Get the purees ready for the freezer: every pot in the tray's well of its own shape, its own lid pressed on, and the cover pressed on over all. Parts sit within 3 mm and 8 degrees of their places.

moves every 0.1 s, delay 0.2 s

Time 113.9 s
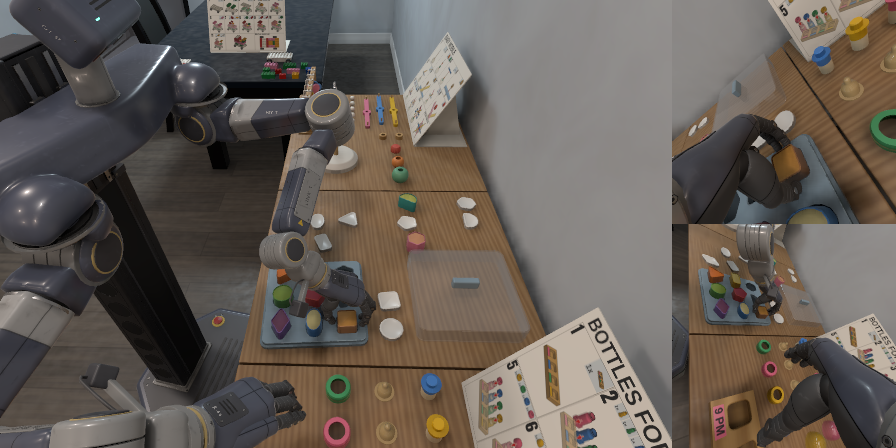C544 R469636296500600501567500574096t515488623i521606624m504606625r487607622l472604602e385620278 L503679366501600501400501496049t515485624i524422626m506421625r490460565l478461559e495597436

L503475507499499500500
L508473516500496500500e500482517
L512478525500493500500
L514488532500492500500
L516496535500491500500e502494527
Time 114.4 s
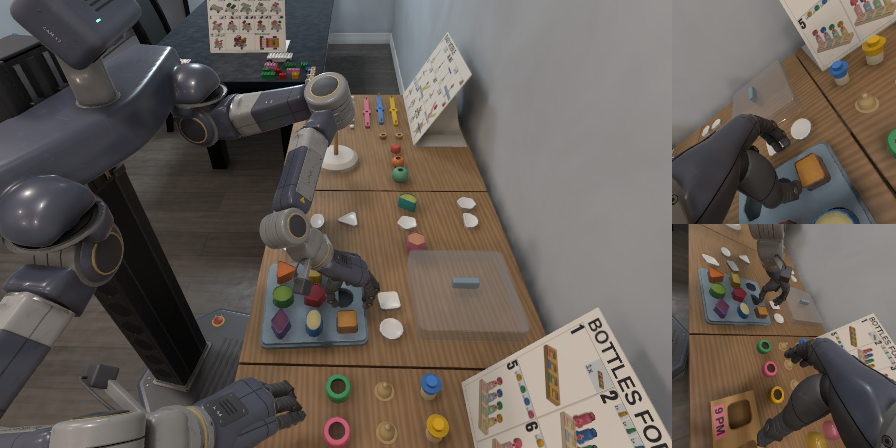C544 R469636296500600501567500574096t515488623i521606624m504606625r487607622l472604602e386620278 L506667371501600501400501491049t515485624i524422626m506421625r490460566l479461559e495591441

L517500536500490500500
L516500536500490500500e500496526
L516499536500491501500
L516499536500491501500e497496527
L517500535500491500500
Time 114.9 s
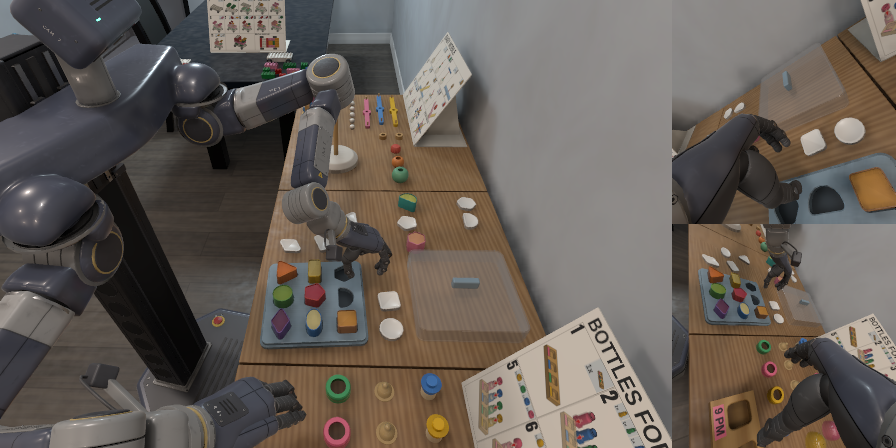C544 R469636296500600501567500574096t515488623i521606624m504606625r487607622l472604602e386620278 L515666390501600501404501474049t515485624i524422626m506421625r490460566l479461559e495587456

L517500536500491500500
L516500537500490500500e495496525
L515500538500490500500
L515500538500491500500
L516500537500491500500e492498521
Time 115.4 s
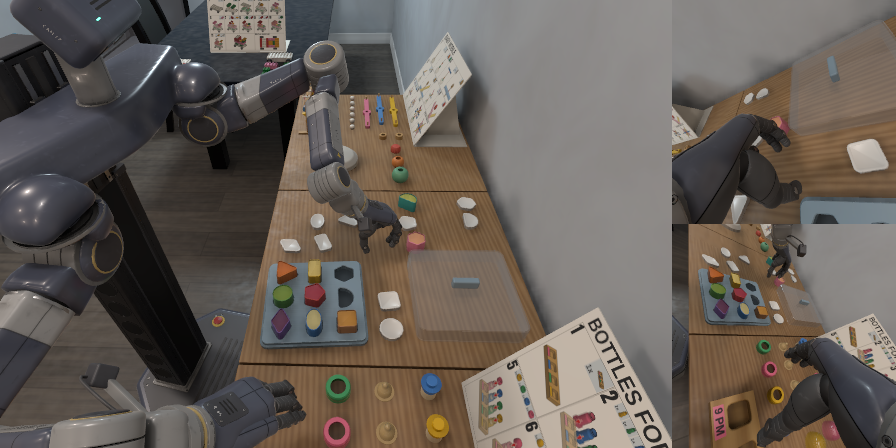C544 R469636296500600501567500574096t515488623i521606624m504606625r487607622l472604602e385620278 L525666413500600500411500455049t515485624i524422626m506421625r490460566l479461559e492585474

L517499535501491500500
L517499535501490500500
L517500536500490500500e492500518
L517500536500491500500e492504519
L518499536500491500500e493513521
